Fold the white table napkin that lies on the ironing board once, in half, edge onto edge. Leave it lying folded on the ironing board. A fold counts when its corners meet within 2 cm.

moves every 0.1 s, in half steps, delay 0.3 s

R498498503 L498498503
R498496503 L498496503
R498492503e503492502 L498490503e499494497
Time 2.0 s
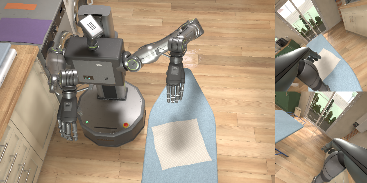C553 R411803435500600500487500401114t518487647i525624648m505625649r485625645l467623622e377811506 L525817490500600500513500599114t518513647i525376648m505376649r485375645l467377622e563800585

R498484503e502486501 L499484502e500486496
R498476503e503478499 L499476502e502478497
R498470503e502470501 L498468503e502472497
R498462503e502462501 L498460503e502464497
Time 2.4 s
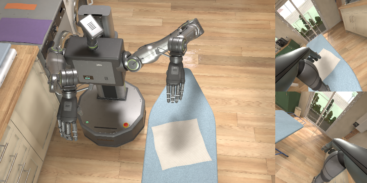C553 R411802435500600500487500401114t518487647i525624648m505625649r485625645l467623622e377810506 L525815490500600500513500599114t518513647i525376648m505376649r485375645l467377622e563799585

R496454502e502454501 L498452503e502456497
R496446502e503446502 L498446503e499448497
R496440502e503438506 L498440503e495440501
R498434503e505430512 L499434502e487430506
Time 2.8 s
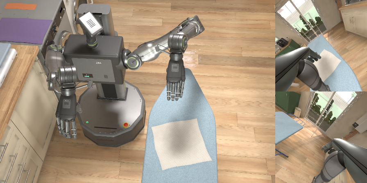C553 R411796435500600500487500401114t518487647i525624648m505625649r485625645l467623622e377804506 L525809490500600500513500599114t518513647i525376648m505376649r485375645l467377622e563792585

R497436505e506432510 L498436503e488434505
R497442505e504442505 L496442502e496444500
R498450503e503452499 L498450503e503452495
R499452502e503452499 L499450502e503454495
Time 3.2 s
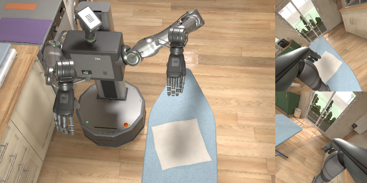C553 R411785435500600500487500401114t518487647i525624648m505625649r485625645l467623622e377792507 L525798490500600500513500599114t518513647i525376648m505376649r485375645l467377622e561780586

R498450503e503450502 L499450502e502452497
R497446505e502446504 L498446503e499448497
R497448505e502448501 L497448505e502452497
R497448505e503448502 L498446503e500450496
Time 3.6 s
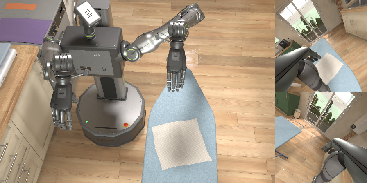C553 R411776435500600500487500401114t518487647i525624648m505625649r485625645l467623622e377783507 L525789490500600500513500599114t518513647i525376648m505376649r485375645l467377622e561772586

R498450503e502450501 L498450503e503452495
R498446503e502446504 L499448502e499448497
R498448503e503446502 L498448503e499450497
R495448504e503448502 L498448503e499450497
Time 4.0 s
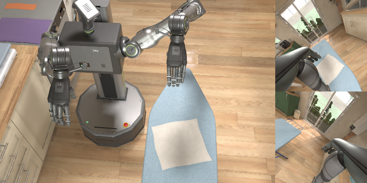C553 R411767435500600500487500401114t518487647i525624648m505625649r485625645l467623622e377774507 L525780490500600500513500599114t518513647i525376648m505376649r485375645l467377622e561762586

R495450504e502450501 L498450503e500452496
R496452502e502452501 L496450502e502452497
R498448503e503446502 L496446502e499448497
R498448503e503448502 L498446503e502450497
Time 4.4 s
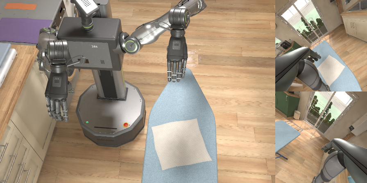C553 R411759435500600500487500401114t518487647i525624648m505625649r485625645l467623622e377767507 L525772490500600500513500599114t518513647i525376648m505376649r485375645l467377622e561756586

R497444505e504444505 L498444503e499448497
R497448505e503446502 L498446503e500450496
R498448503e503448502 L498448503e502452497
R498448503e503448502 L498448503e500450496
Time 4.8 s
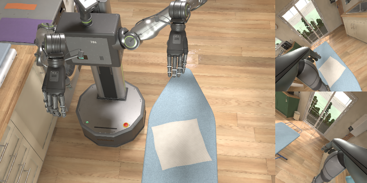C553 R411749435500600500487500401114t518487647i525624648m505625649r485625645l467623622e377756507 L525762490500600500513500599114t518513647i525376648m505376649r485375645l467377622e561744586

R498450503e503448502 L498450503e503452495
R497448505e503446502 L498448503e499448497
R497450505e503450502 L498448503e502452497
R497448505e503448502 L498448503e500450496
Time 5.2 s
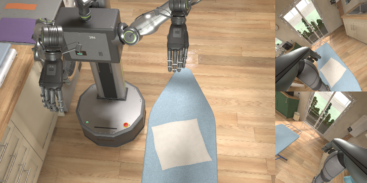C553 R411740435500600500487500401114t518487647i525624648m505625649r485625645l467623622e377747507 L525753490500600500513500599114t518513647i525376648m505376649r485375645l467377622e561735586

R495448504e503446502 L498448503e500450496
R498448503e503446502 L498448503e500450496
R498446503e504444505 L498446503e499448497
R497448505e503446502 L498448503e500450496
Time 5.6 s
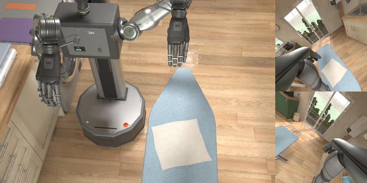C553 R411731435500600500487500401114t518487647i525624648m505625649r485625645l467623622e377738507 L525744490500600500513500599114t518513647i525376648m505376649r485375645l467377622e561726586

R497448505e503448502 L497448505e499450497
R495450504e503450502 L497448505e500452496
R496448502e503446502 L496448502e499450497
R495448504e503446502 L498446503e499448497
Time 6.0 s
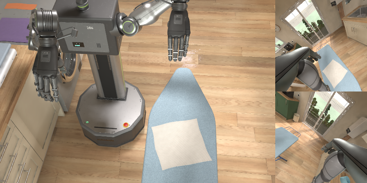C553 R411721435500600500487500401114t518487647i525624648m505625649r485625645l467623622e377729507 L525735490500600500513500599114t518513647i525376648m505376649r485375645l467377622e561717586

R497448505e503446502 L498448503e500450496
R497450505e503450502 L498448503e503452495
R497454505e504456498 L498454503e508460491
R498460503e503464495 L498460503e514468487
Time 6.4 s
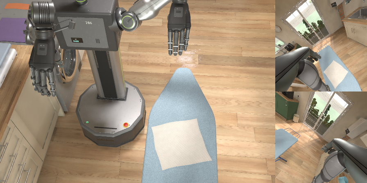C553 R411712435500600500487500401114t518487647i525624648m505625649r485625645l467623622e377720507 L525726490500600500513500599114t518513647i525376648m505376649r485375645l467377622e561708586

R498468503e502470497 L498468503e510474490
R498476503e503476499 L498476503e504480493
R497486505e503484502 L497484505e499486497
hold
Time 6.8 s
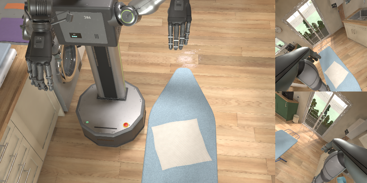C553 R411705435500600500487500401114t518487647i525624648m505625649r485625645l467623622e377713506 L525718490500600500513500599114t518513647i525376648m505376649r485375645l467377622e563702585

hold
L498496503
hold
hold
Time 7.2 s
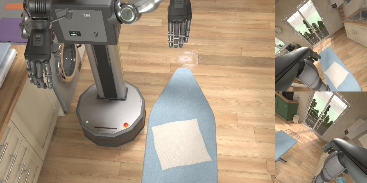C553 R411704435500600500487500401114t518487647i525624648m505625649r485625645l467623622e377712505 L525717490500600500513500599114t518513647i525376648m505376649r485375645l467377622e563700585

hold
R497496505 L497494505
R497484505e503482502 L497484505e499486497
R497468505e503466502 L497468505e500470496
R495450504e504446505 L498450503e497450498
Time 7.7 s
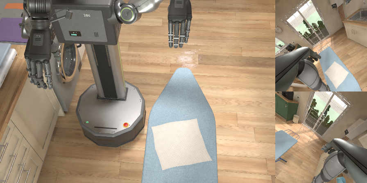C553 R411703435500600500487500401114t518487647i525624648m505625649r485625645l467623622e377712505 L525717490500600500513500599114t518513647i525376648m505376649r485375645l467377622e563700585

R495440504e506434510 L497440505e489438503
R497440505e506434510 L497438505e488436505
R497444505e506442506 L497444505e496446500
R497458505e503462495 L498460503e513466486
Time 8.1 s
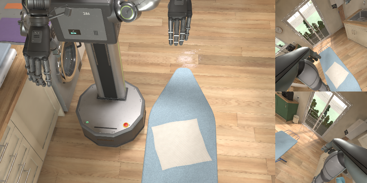C553 R411698435500600500487500401114t518487647i525624648m505625649r485625645l467623622e377704506 L525711490500600500513500599114t518513647i525376648m505376649r485375645l467377622e562692585

L499478502e515486486
hold
hold
hold
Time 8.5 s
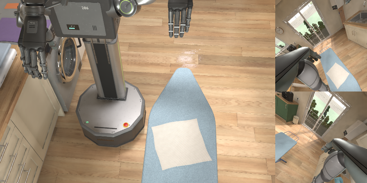C553 R411688435500600500487500401114t518487647i525624648m505625649r485625645l467623622e377696506 L525702491500600500513500599114t518513647i525376648m505376649r485375645l467377622e563685585

hold
hold
hold
Li499500500m500510500r500503500
